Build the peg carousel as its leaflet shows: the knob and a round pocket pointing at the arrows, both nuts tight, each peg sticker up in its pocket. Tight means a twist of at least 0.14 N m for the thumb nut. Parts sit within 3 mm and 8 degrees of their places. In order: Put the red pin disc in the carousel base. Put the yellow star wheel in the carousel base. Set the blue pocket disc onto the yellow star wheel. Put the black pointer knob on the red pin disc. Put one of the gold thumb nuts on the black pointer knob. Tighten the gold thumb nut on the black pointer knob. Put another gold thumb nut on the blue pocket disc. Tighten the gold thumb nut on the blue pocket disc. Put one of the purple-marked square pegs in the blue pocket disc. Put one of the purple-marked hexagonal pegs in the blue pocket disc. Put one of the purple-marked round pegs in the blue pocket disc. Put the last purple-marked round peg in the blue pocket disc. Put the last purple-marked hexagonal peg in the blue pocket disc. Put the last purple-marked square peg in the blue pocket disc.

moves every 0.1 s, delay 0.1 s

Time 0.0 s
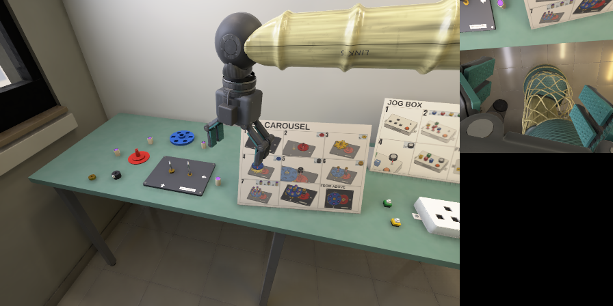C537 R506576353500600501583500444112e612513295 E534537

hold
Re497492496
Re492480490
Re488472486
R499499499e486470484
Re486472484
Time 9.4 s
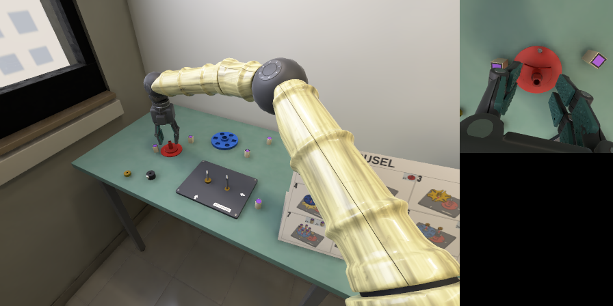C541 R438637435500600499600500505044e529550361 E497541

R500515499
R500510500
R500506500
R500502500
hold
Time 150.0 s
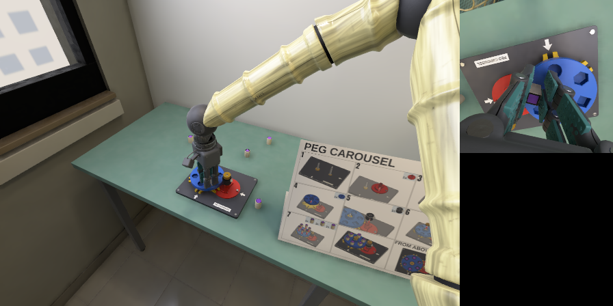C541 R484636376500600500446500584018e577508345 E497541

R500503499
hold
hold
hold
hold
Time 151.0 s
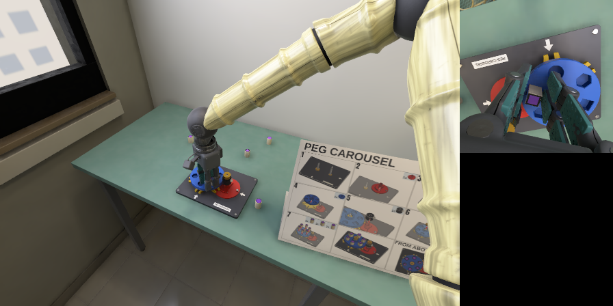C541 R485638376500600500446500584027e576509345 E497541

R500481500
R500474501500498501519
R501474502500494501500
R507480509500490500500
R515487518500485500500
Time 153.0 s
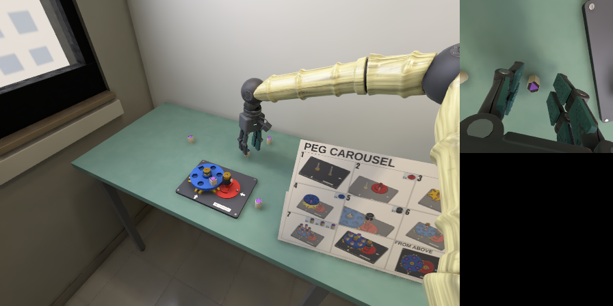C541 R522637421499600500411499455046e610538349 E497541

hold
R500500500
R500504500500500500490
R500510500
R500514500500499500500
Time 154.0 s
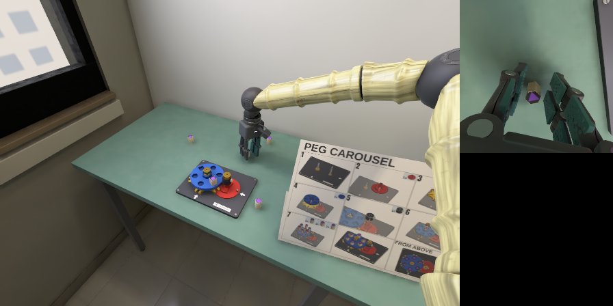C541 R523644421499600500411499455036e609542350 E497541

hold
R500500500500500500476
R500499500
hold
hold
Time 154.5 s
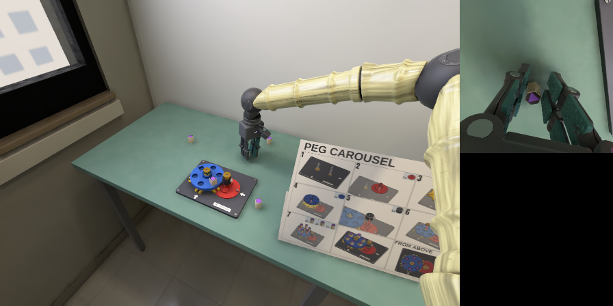C541 R523644421499600500411499455019e609542350 E497541

hold
hold
R500487500500500500490
R499474500500499500500
R498469497500491500500
R495474494500481500500
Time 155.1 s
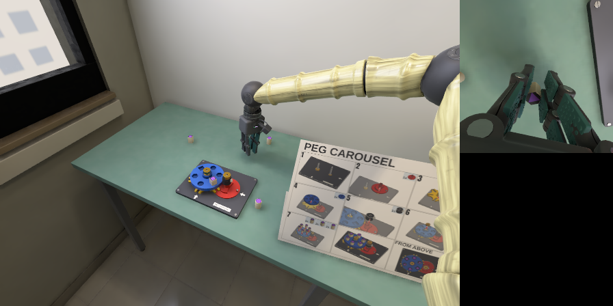C541 R522637421499600500412499453019e610539349 E497541

R491476492500473500500
R488477489499469500500
R487481486499469499500
R488485486500470500500
R488489487500472500500
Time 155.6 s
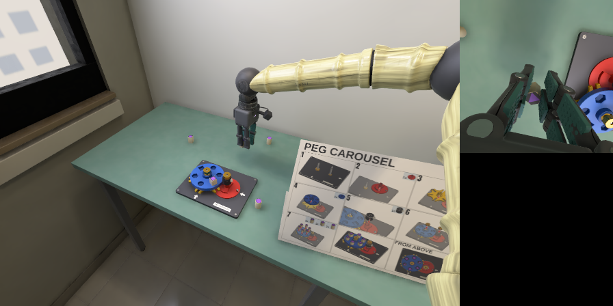C541 R517625415500600500448500415019e611535347 E497541

R488490487500473500500e500503501
R487492486499473500500
R487494486499472500500
R486497485500471500500
R485499484500469500500
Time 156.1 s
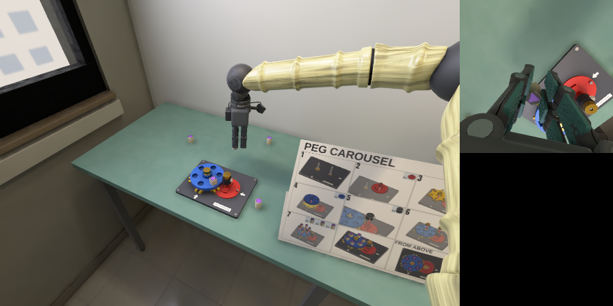C541 R510621408500600500498500400019e611536347 E497541

R482499482499465501500
R480499479499461501500
R480499478500461500500
R479498477500463500500
R482500480500469500500
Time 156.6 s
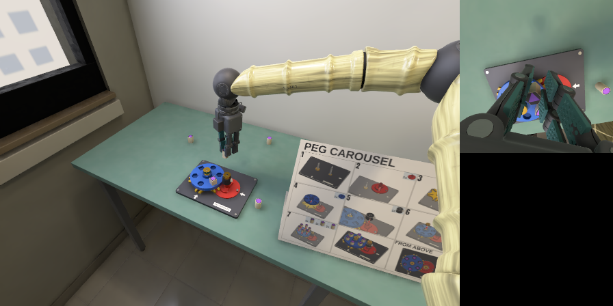C541 R500620397500600500562500422019e608538349 E497541

R485503484499475500500
R490509489499479500500
R494516494500483501500
R497522497500490501500
R500523499500496500500
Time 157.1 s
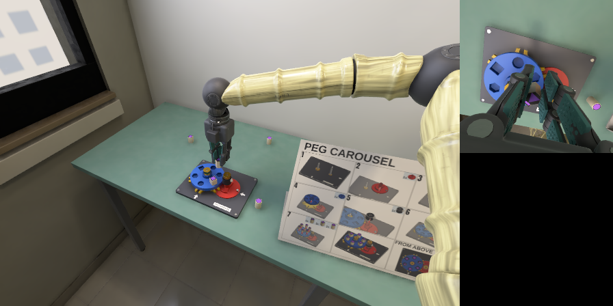C541 R494625391500600500589500453019e605541352 E497541

R500515500
R500505500
hold
hold
hold
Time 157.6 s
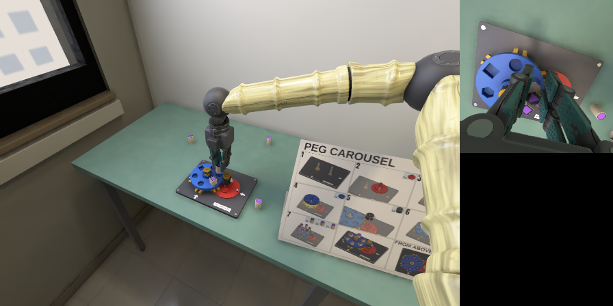C541 R494631391500600500589500455019e605544353 E497541

R500501500
R500502500500499500500
R500502501
R500503501
R500504500
R499504500
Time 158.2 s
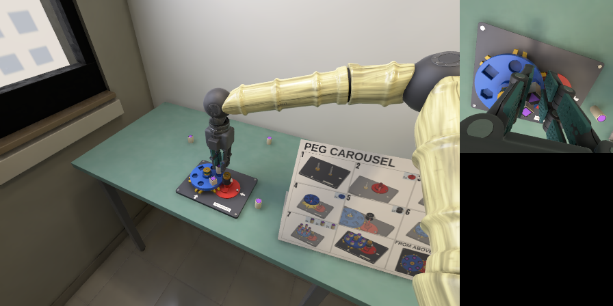C541 R495632391500600500590500456019e605545353 E497541

R499504500
R500505500
R500505499
R500504500
R500504500e501505501
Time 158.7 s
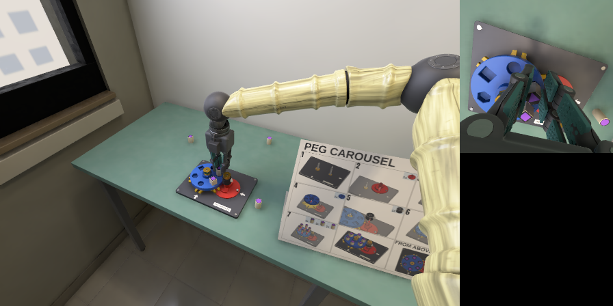C541 R495634391500600500590500456019e605546354 E497541

R500505500e501506501
R500505500
R499504500
hold
hold
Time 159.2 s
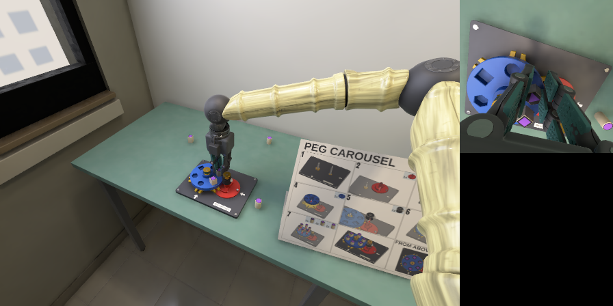C541 R495637391500600500590500456019e604548354 E497541

R500501499
hold
hold
R500500500500500500510
R500500500500500500509
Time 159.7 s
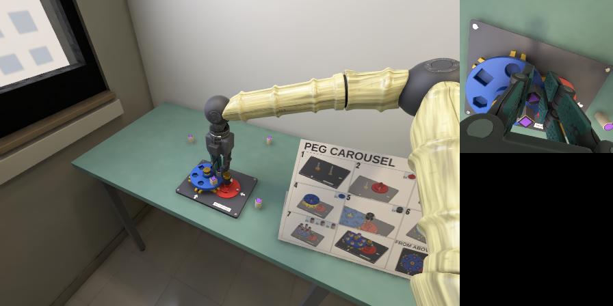C541 R495637391500600500590500456019e605548354 E497541

hold
R499500500
R499498500
R499488500
R500477500500500500518
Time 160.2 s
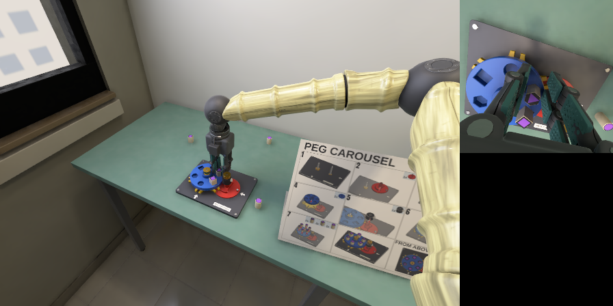C541 R495637391500600500590500456028e605548354 E497541

R502473502
R505477506
R513485515500500500500
R522491525
R531495534
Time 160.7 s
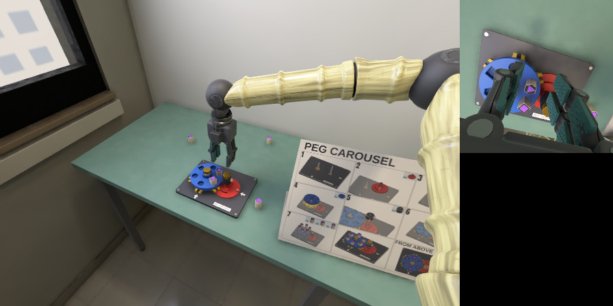C541 R499625396500600500590500456046e609543351 E497541

R537498540
R539500543
R541500545
R541500545
R541501545
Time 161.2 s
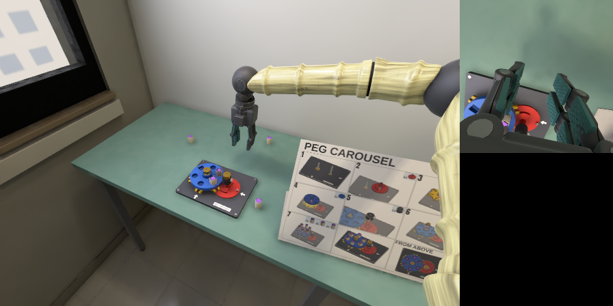C541 R520624418500600499590500456046e616547348 E497541

R541504545
R540507545
R537510542
R533513538
R527514531
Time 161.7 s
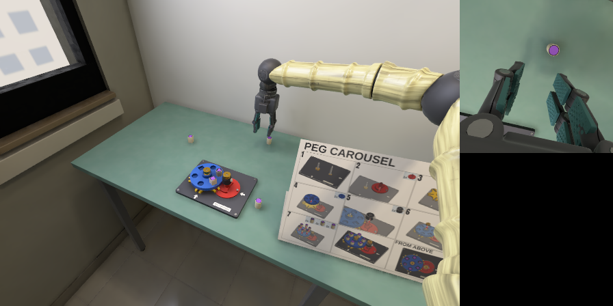C541 R539627440500600499590500456046e617552349 E497541

R520514522
R511517512
R503519504
R499513500
R499504500
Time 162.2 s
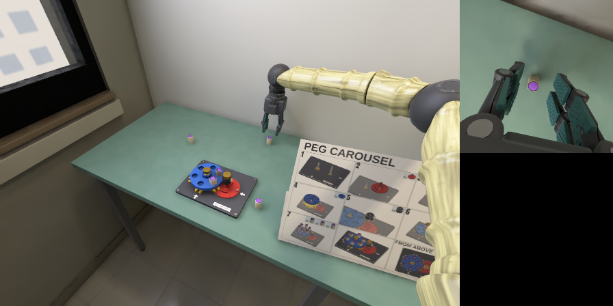C541 R549636450500600500590500456046e615558351 E497541

hold
hold
hold
hold
R499506499500500500490
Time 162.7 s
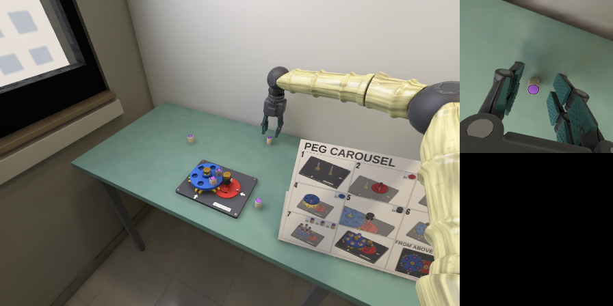C541 R549637450500600500590500456046e615558351 E497541

R499513498
R499515499
R500512500
R499508499
R499505499
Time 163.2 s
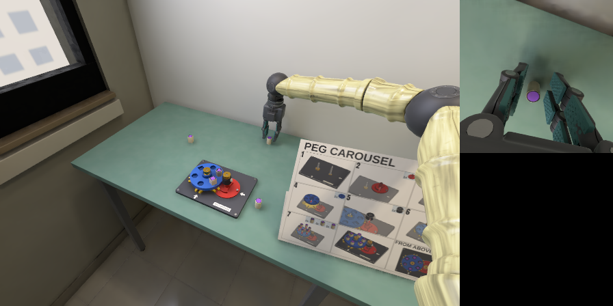C541 R549643450500600500590500456036e615561352 E497541

R499503500
R500501500
hold
R500499500500500500476
hold
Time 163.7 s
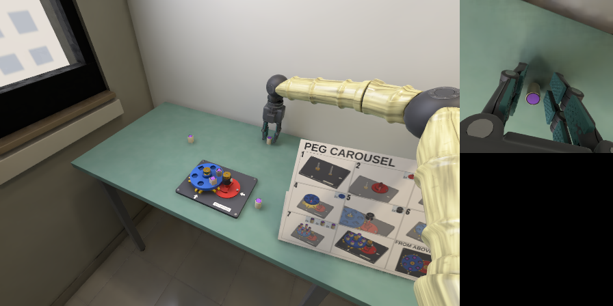C541 R549644450500600500590500456036e615561352 E497541

hold
hold
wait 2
R499487499e503498498
R499475499500501500500
R497471497500506500500
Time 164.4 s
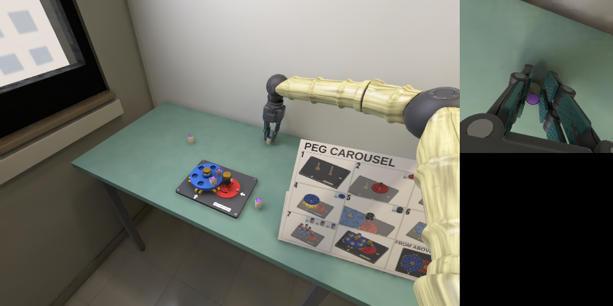C541 R549642450500600500590500456019e615561352 E497541

R493476492500512500500
R484479485500519500500
R477480477500526500500
R471481470500533500500
R468482468499538500500
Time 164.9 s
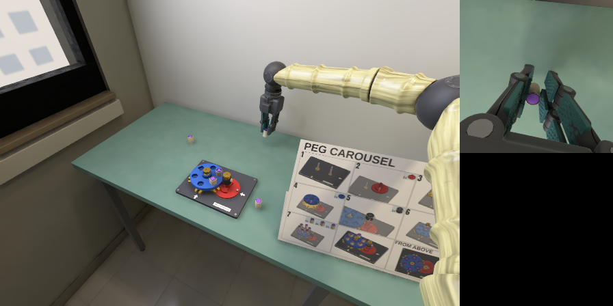C541 R542629443500600501574500432019e616553350 E497541

R468485468499540500500
R469489469499541500500
R470491469499541500500
R471492470500541500500
R471495471500541500500
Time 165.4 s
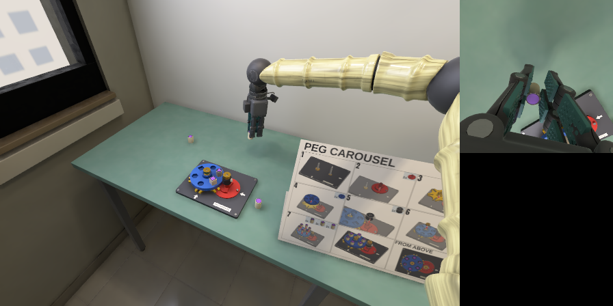C541 R524622425500600500500500400019e613540348 E497541

R471497471499541500500
R472498472499540500500
R472498472500541500500
R472499471500541500500
R472498471500541500500e485484500
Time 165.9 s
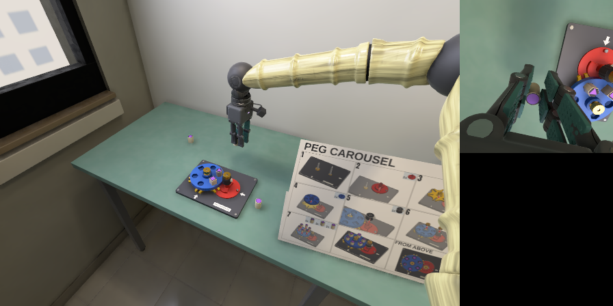C541 R510621411500600500436500423019e608532347 E497541

R472499471500541500500e484483499
R471499471500540500500
R469499469500540500500
R469499468500541500500
R468498467500541500500
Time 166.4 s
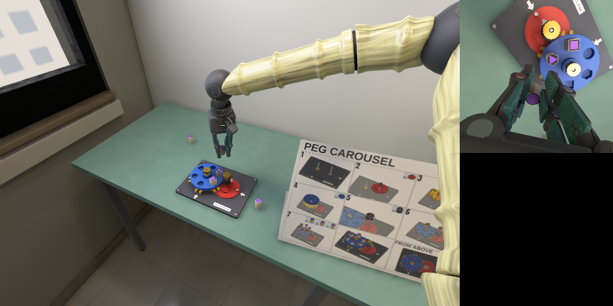C541 R494620395500600500401500488019e597521347 E497541

R467498465500540500500
R468500467500535500500
R471504471500529500500
R480510480499522501500
R489516489499516501500
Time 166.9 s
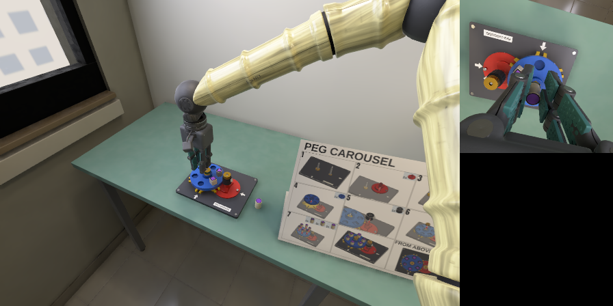C541 R477621378501600501416500554019e579508345 E497541

R496521495500509501500
R499522498500503500500
R500514500
hold
hold
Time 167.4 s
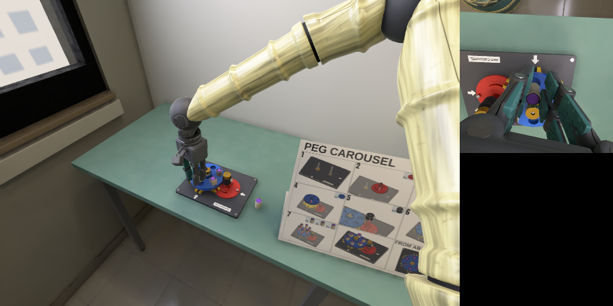C541 R474631374500600500425500566019e573510346 E497541

hold
hold
R499501499
R499502499
R499503499
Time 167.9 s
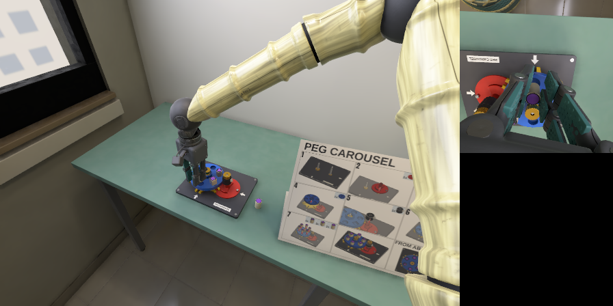C541 R474631374500600500425500566019e573510346 E497541

R499503499
R499504499
R499505499
R500505500
R500505500
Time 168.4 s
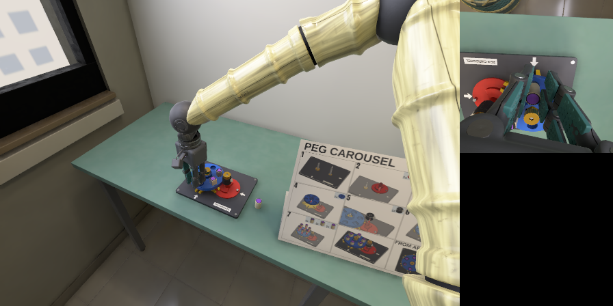C541 R474633374500600500425500566019e572511347 E497541

R500505500
R500505500501500500500
R500505500
R500505500
R500505500
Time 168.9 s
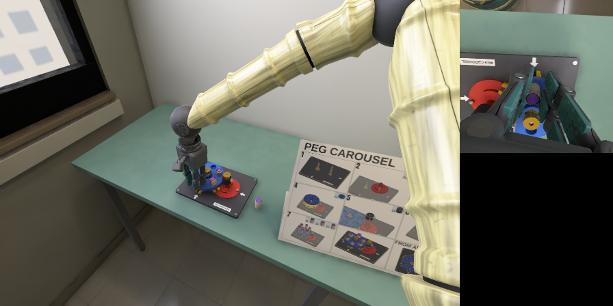C541 R474636374500600501425500566019e571511348 E497541

R500504500
hold
R499502499
hold
R500500500
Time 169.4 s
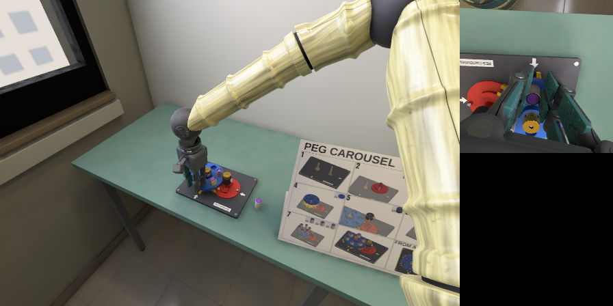C541 R474637374500600501425500566019e570512348 E497541

hold
hold
hold
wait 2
R499500500500500500510
R499500500500500500509
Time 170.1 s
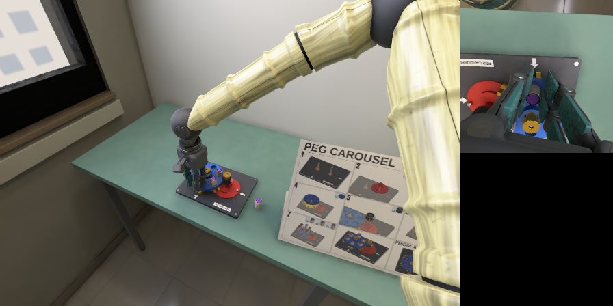C541 R474637374500600501425500566019e570512348 E497541

hold
hold
R500498499
R500491499
R500484500
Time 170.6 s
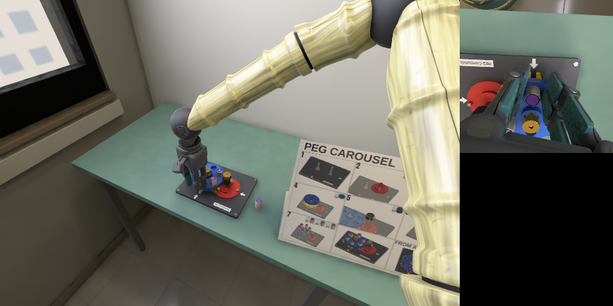C541 R474636374500600501425500566028e570512348 E497541

R500480500
R500481500
R500488500
hold
hold
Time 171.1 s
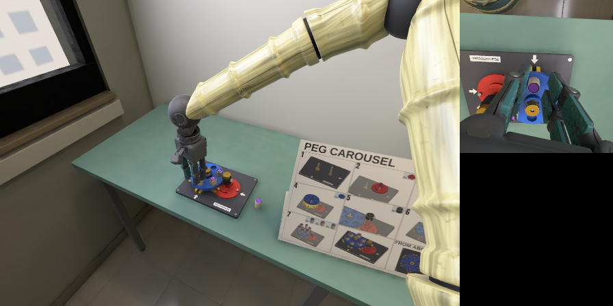C541 R474628374500600501425500566028e573508345 E497541

hold
Re494493496
Re481479488
Re471469481
Re468468478
Re467471477
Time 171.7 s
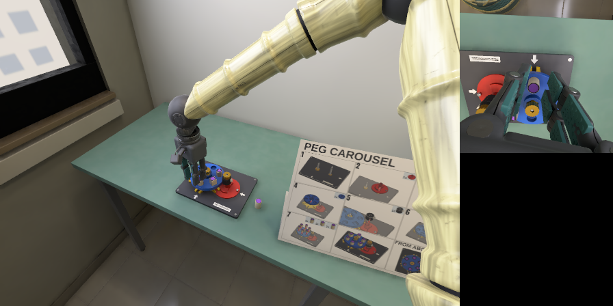C541 R474628374500600501425500566028e566500341 E497541

Re466474478
Re466476478
Re466479478
Re467482478
Re467485479
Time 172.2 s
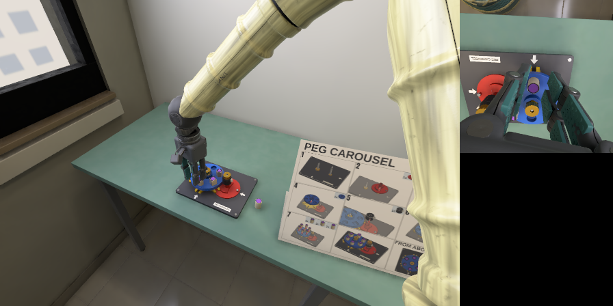C541 R474628374500600501425500566028e544485327 E497541

Re468487479
Re468489480
Re469491481
Re477494485
hold
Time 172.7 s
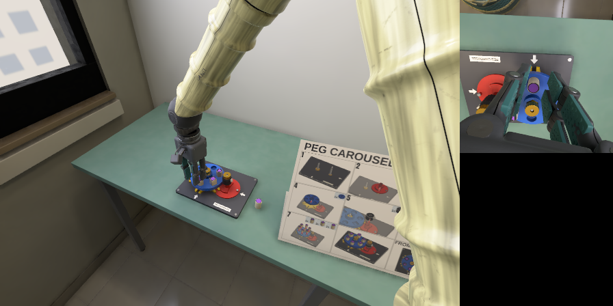C541 R474628374500600501425500566028e530480318 E497541

hold
hold
R513497497499497500518e522498505
R528493494499493500500e547497510
R541492492499488501500e560495509
